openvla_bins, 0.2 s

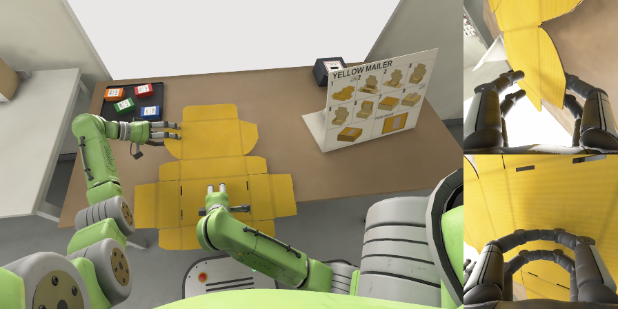R -47 142 752, -6 -12 99, 8 99 12, 0, tips 19 -5 130, 18 4 130, -18 5 130, -18 -5 130. L -212 -68 814, 80 4 60, -59 23 77, 53, tips 19 35 146, 18 -34 146, -18 -34 146, -18 34 147. Base. Camera 1496, 0 -50 -87

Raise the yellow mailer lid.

125 115 134 131 128 128 0 128 128 128 128 128 128 128 128 128 128 128 128 128 128 128 128 128 128 107 128 128 128 128 128 128 128 128 128 128 128 128 128 128 128
